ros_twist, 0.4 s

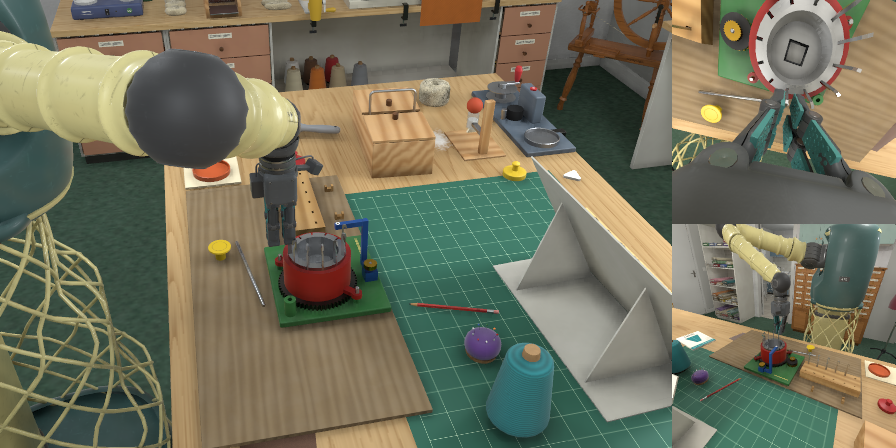R 514 -297 164, 0 0 -100, -17 -99 0, 10. Base. Camera 219 -1276 919, 31 75 -58, 92 -38 0

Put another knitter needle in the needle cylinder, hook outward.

twist: {linear: {x: 0.006, y: 0.019, z: 0.086}, angular: {x: 0.00, y: 0.00, z: -0.09}}
gripper: {position: 0.010}
cmd_vel: {linear: {x: 0.000, y: 0.000}, angular: {z: 0.000}}
